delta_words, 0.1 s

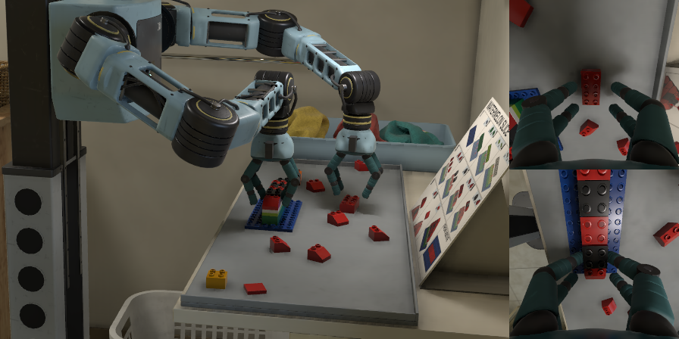R 48 492 1635, 2 100 2, 99 -1 -17, 25, tips 18 -19 131, 19 22 130, -19 32 132, -19 -33 132. L 225 504 1748, 0 100 0, 96 0 -28, 45, tips 19 31 131, 19 -31 131, -19 -31 131, -19 31 131. Base. Camera 559, 1 26 97, 100 -3 0

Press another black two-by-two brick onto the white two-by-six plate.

R down 1 tipaway 0 close 15t500525489i500458474m500500500r500500500 L right 0 open 1t500500500i500500500m500499500r500500500 B500500500
